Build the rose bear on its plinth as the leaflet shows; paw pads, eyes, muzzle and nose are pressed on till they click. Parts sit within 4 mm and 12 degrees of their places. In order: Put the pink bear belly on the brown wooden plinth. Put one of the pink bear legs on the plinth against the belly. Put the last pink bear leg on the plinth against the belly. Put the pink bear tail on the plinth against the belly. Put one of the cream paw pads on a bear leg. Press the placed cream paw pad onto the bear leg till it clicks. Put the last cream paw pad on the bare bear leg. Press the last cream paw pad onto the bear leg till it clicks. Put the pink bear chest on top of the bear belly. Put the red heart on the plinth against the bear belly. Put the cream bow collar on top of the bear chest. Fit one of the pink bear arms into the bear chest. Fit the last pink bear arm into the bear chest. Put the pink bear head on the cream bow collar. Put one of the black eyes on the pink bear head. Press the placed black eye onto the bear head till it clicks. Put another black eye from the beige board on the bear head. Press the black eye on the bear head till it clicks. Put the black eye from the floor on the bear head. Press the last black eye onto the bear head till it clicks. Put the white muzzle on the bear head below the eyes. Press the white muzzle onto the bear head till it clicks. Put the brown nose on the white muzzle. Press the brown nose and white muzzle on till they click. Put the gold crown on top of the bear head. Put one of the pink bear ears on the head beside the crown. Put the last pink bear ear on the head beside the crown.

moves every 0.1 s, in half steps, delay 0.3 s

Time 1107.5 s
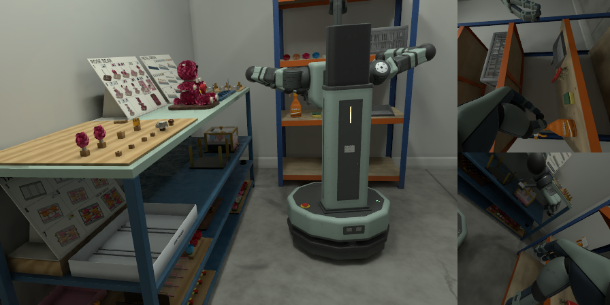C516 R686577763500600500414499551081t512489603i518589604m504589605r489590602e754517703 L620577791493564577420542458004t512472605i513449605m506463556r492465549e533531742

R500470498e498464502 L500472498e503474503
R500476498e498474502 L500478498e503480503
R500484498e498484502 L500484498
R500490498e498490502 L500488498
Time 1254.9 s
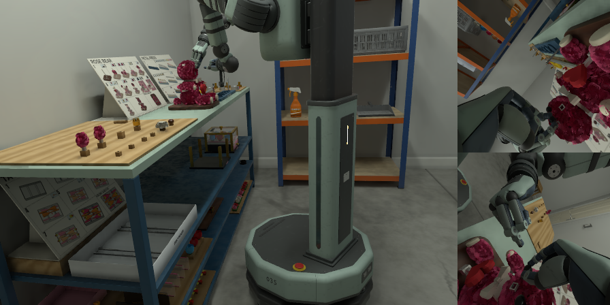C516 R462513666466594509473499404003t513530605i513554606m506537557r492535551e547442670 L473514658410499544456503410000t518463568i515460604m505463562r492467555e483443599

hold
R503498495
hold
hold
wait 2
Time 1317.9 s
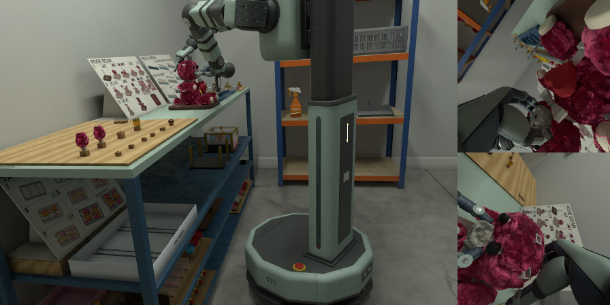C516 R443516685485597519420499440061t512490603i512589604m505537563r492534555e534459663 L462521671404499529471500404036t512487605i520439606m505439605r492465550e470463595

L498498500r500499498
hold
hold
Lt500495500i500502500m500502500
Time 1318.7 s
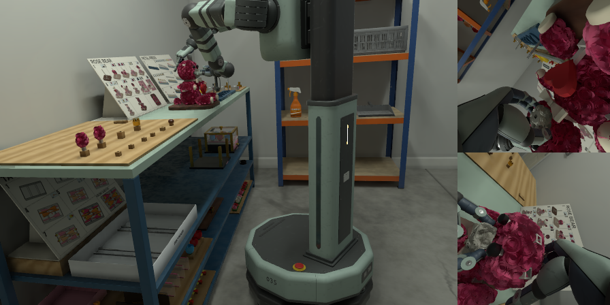C516 R443516685485597519420499440061t512490603i512589604m505537563r492534555e534459663 L462521671404499529471500404036t512487605i520439605m505439605r492464548e470464595

Lt500501500i500498500m500498500
Lt500503500i500497500m500497500
Li500497500m500498500
Lt500503500
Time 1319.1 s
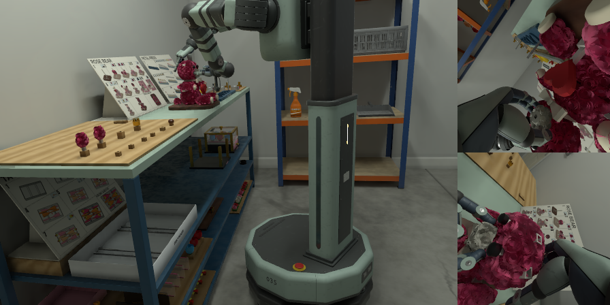C516 R443516685485597519420499440061t512490603i512589604m505537563r492534555e534459663 L462521671404499529471500404038t511488605i520437605m505438605r492464549e470463595

Lt500503500i500498500
L502500498
L503500497
L507500496t502499500i500498500m500498500r500502507
L509498496i500501500m500499500
L509498496t501494500i500503500m500501500r500501505
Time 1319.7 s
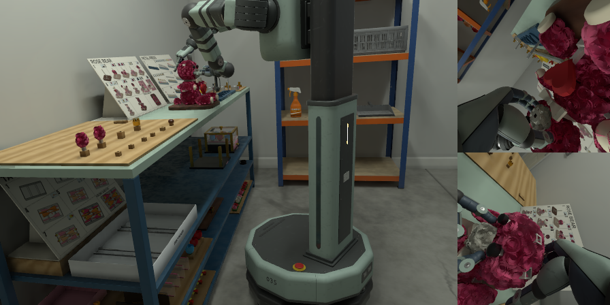C516 R443516685485597519420499440061t512490603i512589604m505537563r492534555e534459663 L462521671404499529471500404045t511492605i520434605m505435605r492464549e470463595

Lt500499500i500501500m500499500
Lt500499500m500499500
Lt500499500i500498500
hold
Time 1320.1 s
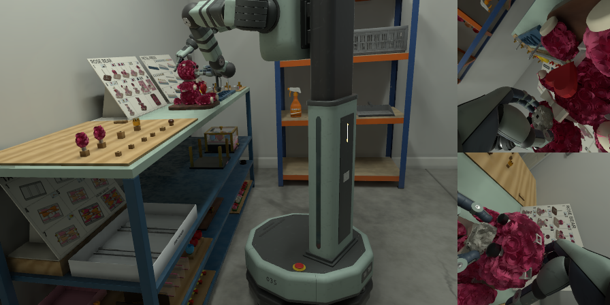C516 R443516685485597519420499440061t512490603i512589604m505537563r492534555e534459663 L463521670404499529471500404042t513489605i520435605m505435605r492466555e470463595

Lt500497500i500504500m500504500
Lt500495500i500505500m500505500
Lt500495500i500505500
Lt500495500i500505500m500505500
Lt500500499i500501500m500505500
Lt500499500i500501500m500501500
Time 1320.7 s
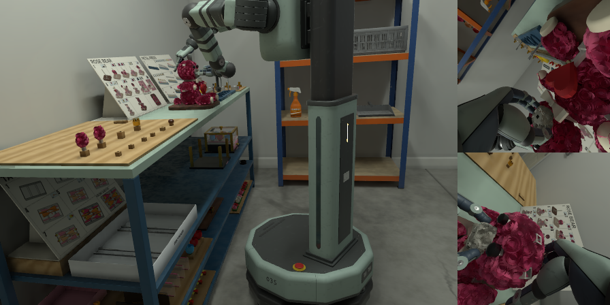C516 R443516685485597519420499440061t512490603i512589604m505537563r492534555e534459663 L463521670404499529471500404036t513486605i520437605m505437605r492466555e470463595

Lt501488498i499505499m500503499r500500499
Lt502478495i499509498m500507497r500500498
Lt502472492i499513497m500511496
Lt502475493m500512496r500500498
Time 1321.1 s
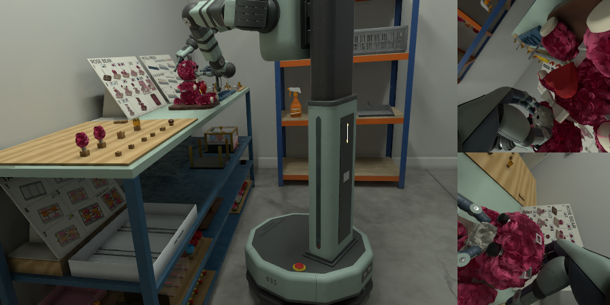C516 R443516685485597519420499440061t512490603i512589604m505537563r492534555e534459663 L463521670404499529471500404035t513486605i520439606m505440606r492466555e470463595

Lt502475492i499515496m500513495r500500498
Lr500500498
Lr500500498
Lr500500498
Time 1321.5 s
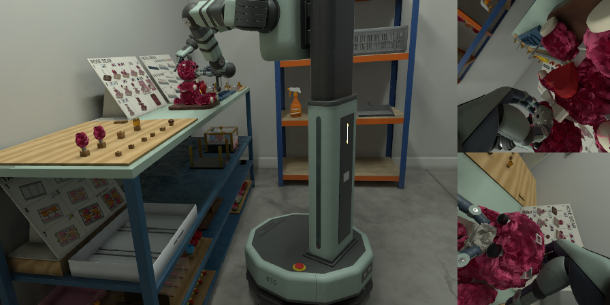C516 R443516685485597519420499440061t512490603i512589604m505537563r492534555e534459663 L463521670404499529471500404031t512483604i520439605m505440605r492466553e470463595

hold
Lr500500498
R507498496
R511498495
R511498495 L500498498t504475492r500499498
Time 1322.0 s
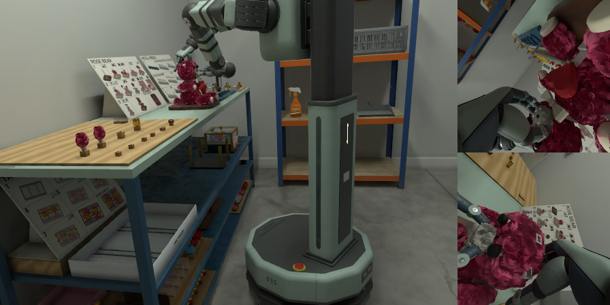C516 R443516685485597519420499440061t512490603i512589604m505537563r492534555e534459663 L463521670404499529471500404030t512483604i521440605m505440605r492466550e470463595

R509498496
R509498496i501500500 L498498498
R509500496i501500500m500499499 L496498499
R511500495 L496498499i497514496r500499500
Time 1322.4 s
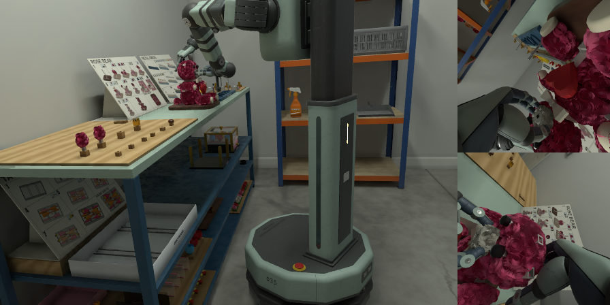C516 R444516685484597519420499440061t512490603i512589604m505537563r492534555e536456664 L463521670404499529471500404030t512483604i521440605m505440605r492466548e470463595

R511500494 L494498499
R513500493i502499501 L492498500
R515502493 L490498500
R515504493i503498501 L488498501
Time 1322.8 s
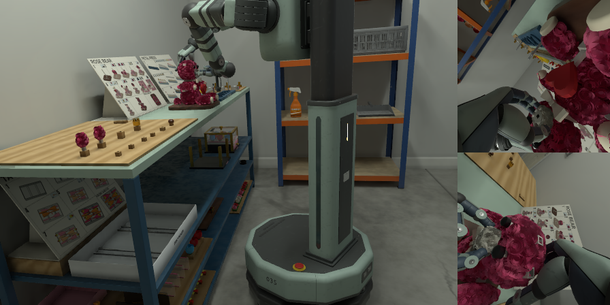C516 R445516685484597519420499440061t512490603i511590603m505536562r492534555e537454665 L463521670404499529471500404030t512483604i520440605m505440605r492465547e470463595

hold
Ri503495502
hold
Ri503494503
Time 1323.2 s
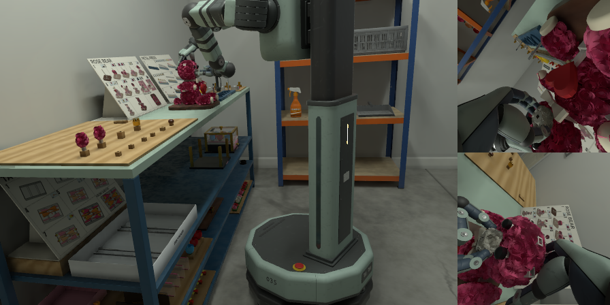C516 R446515685484597519419499441062t512490603i511592602m505536562r492534555e538452665 L463521671404499529471500404031t512484604i520440605m505440604r492464547e470463595

Ri504494503 L488496501
hold
R508508492
R510508492i504492503 L486498501
R513508493i504491503 L484498501
R515508493i504491504 L482496502
R514510491m499500500 L480496500t505473493i499513497m500511497
R516510490i504491504 L478496501t503473492
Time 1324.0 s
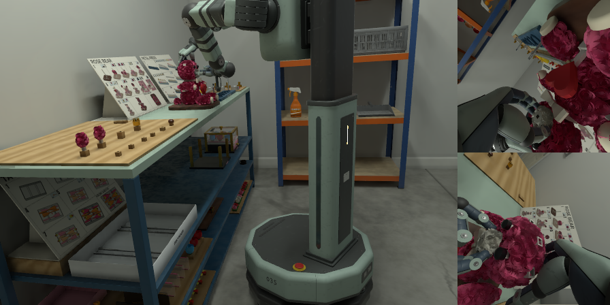C516 R446515684484597519419498441062t512490603i512592603m505536562r492534555e538452666 L463521671404499529471500404031t512484604i520440605m505441604r492464547e470463595

R516512490i504489504
R516512488 L476496503
Ri505486505
R516514490i505486505
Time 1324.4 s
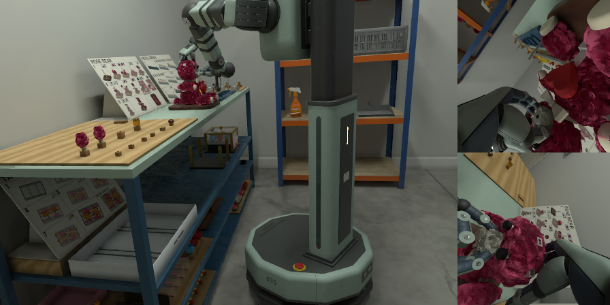C516 R447514684484597519419498442063t512490603i512593602m505537562r492534555e539451666 L463521671404500530470500404031t512484604i520440605m505441604r492464547e470463595

Ri506486505m500500501
Ri507486505
Ri507485505
R513516493m501500501 L478496501
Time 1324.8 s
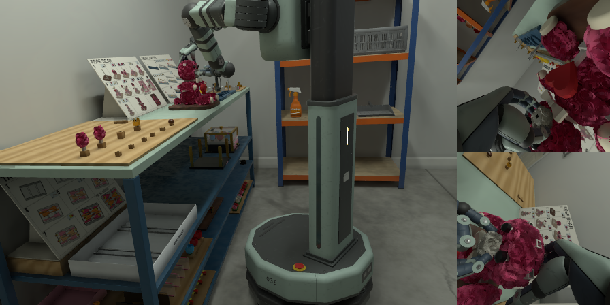C516 R447514684484597519419498442062t512490603i511592602m505536562r492534555e539450666 L463521671405500530470500405031t512484604i520440605m505440604r492464547e470463595

R509516494i507485505 L482496500
R505516497i508485505 L486496501
R502516498m500501501 L488498501
R500516498 L492498500
R500516498 L494498499
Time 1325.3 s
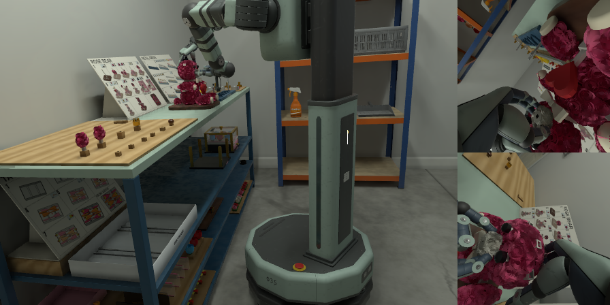C516 R447514684484597519419498442061t512490603i511590603m506536562r492534555e539450666 L463521671404500529471500404031t512484604i520440605m505440605r492464547e470463595

R500514498 L496498499
R500514500i504491502 L498498498
R500514502i504493502
R498514502i504495501 L498500498
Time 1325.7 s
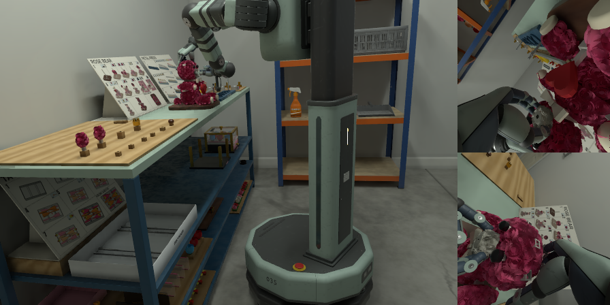C516 R445514684483597519419497441059t512490603i515585605m506537563r492534555e537453665 L463521671404499529471501404031t512483604i520440605m505440605r492464547e470464595

R498512502i502497501
R500508500i500499500
R502506500i499501500
Ri499503499
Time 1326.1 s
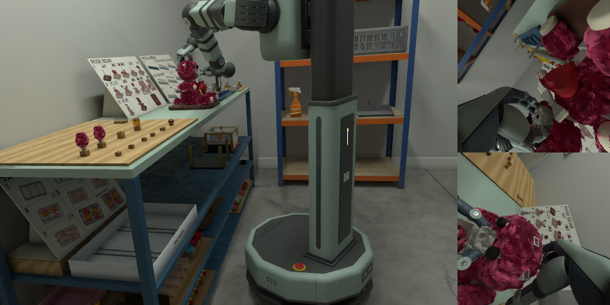C516 R443515685484597518420498440057t512490603i518582607m506537563r492534555e535457664 L463521671404499529471501404031t512483604i520440605m505440605r492464547e470463595

Ri498505499
Ri498505498
Ri498505498
Ri498504499
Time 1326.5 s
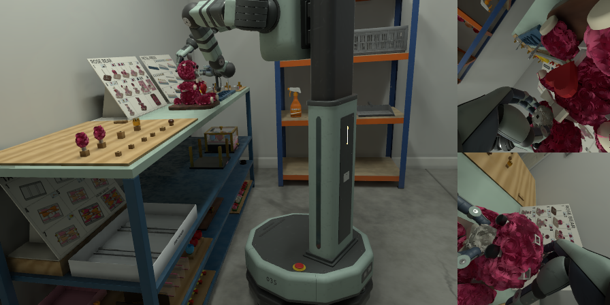C516 R443516685484597519420499440058t512490603i516583606m506537563r492534555e534459663 L463521671404499529471501404031t512483604i520440605m505440605r492464547e470463595

R502498498i498503499
R500498498 Lt503474493m500513496
hold
hold
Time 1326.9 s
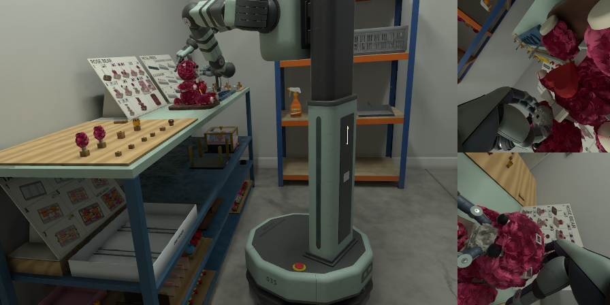C516 R443516685485597519420499440061t512490603i514589604m506537563r492534555e534459663 L463521671404499529471500404030t512483604i520440605m505440605r492464547e470463595

hold
Lt503480495i498511498m500510496
Lt502484496i499509498m500508497r500499499
Lt502487498i499507499m500507498
L499498496t501489498i499506499m500506498
Lt501490499
L501498496t501491499i499505499m500505499
L503498495m500504499r500500501
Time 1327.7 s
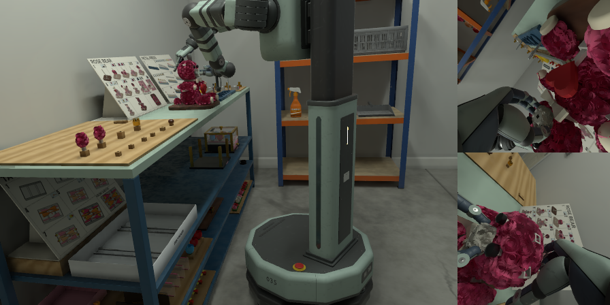C516 R442516685485597519420499440061t512490603i513589604m506537563r492534555e534460663 L463521671404499529471500404031t512484604i520439606m505440605r492463546e470463595

L503498497t501492499r500501501
L503498497i499504499
Lr500501501
Lm500503499
Lt500493499r500500501
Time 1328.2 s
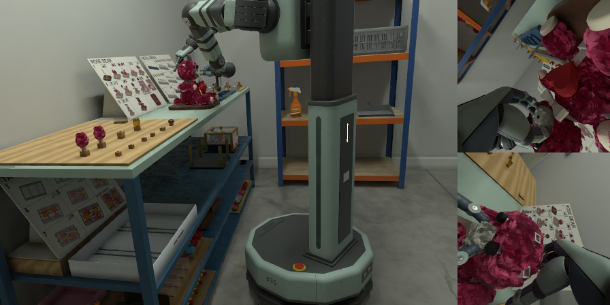C516 R442516685485597519420499440061t512490603i513589604m506537563r492534555e534460663 L463521670404499529471500404032t512484605i520439605m505440605r492464547e470463595

hold
Lr500500501
L502500500
L500500502
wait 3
Lt500496500i500502500m500502500
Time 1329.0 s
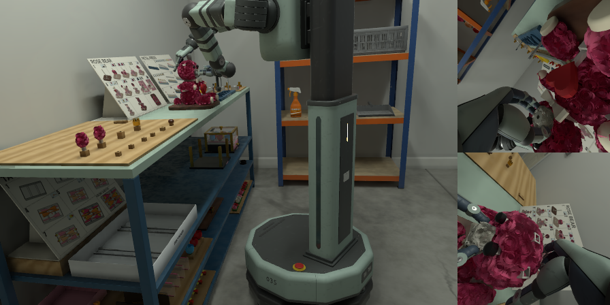C516 R442516685485597519420499440061t512490603i513589604m506537563r492534555e534460663 L463521671404499529471500404032t512484605i520439605m505440605r492464549e470463595

Lt501500500i501500500m500501500
Lt500501500i500499500m500499500
hold
Lt500501500i499499500m500498500
Lt500501500i500498500m500498500
Lt500505500i500495500m500495500
Lt501504500i500495500m500495500r500501503
Lt501502500r500501504
Lm500498500r500501504
L503498497r500501504
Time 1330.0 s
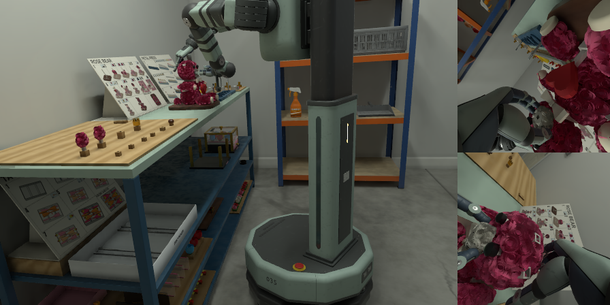C516 R442516685485597519420499440061t512490603i513589604m506537563r492534555e534460663 L463521671404499529471500404038t512487605i520436605m505437606r492464549e470463595

L507498496
L515500495
L521500493r500500501
L523496485502500498500
